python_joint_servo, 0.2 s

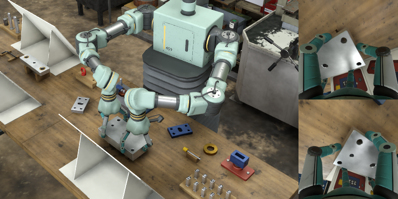R joints 91 14 -91 79 -124 109 129, 556 -39 53, 0 0 -100, 16 99 0, 86, tips 0 -28 144, 59 18 148, -60 19 148. L joints 84 22 -77 77 -141 123 92, 580 123 52, -1 1 -100, 16 99 1, 90, tips 0 32 145, 56 -20 147, -63 -24 148. Torso joints 323. Camera 1532 830 1243, -64 -44 -63, -57 82 1
right.servo_j([1.594, 0.249, -1.588, 1.373, -2.157, 1.896, 2.243])
right.gripper.move(0.086)
right.move_thumb(0.000, -0.028, 0.144)
right.move_index(0.059, 0.018, 0.148)
right.move_middle(-0.060, 0.019, 0.148)
left.servo_j([1.458, 0.385, -1.346, 1.351, -2.463, 2.150, 1.611])
left.gripper.move(0.090)
left.move_thumb(0.000, 0.032, 0.145)
left.move_index(0.056, -0.020, 0.147)
left.move_middle(-0.063, -0.024, 0.148)
torso.move(0.323)

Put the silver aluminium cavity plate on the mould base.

right.servo_j([1.614, 0.254, -1.583, 1.385, -2.150, 1.910, 2.241])
right.gripper.move(0.072)
right.move_index(0.012, 0.007, 0.141)
right.move_middle(-0.013, 0.008, 0.142)
left.servo_j([1.481, 0.389, -1.346, 1.356, -2.456, 2.167, 1.605])
left.gripper.move(0.075)
left.move_thumb(0.000, 0.028, 0.143)
left.move_index(0.009, -0.007, 0.138)
left.move_middle(-0.014, -0.009, 0.143)
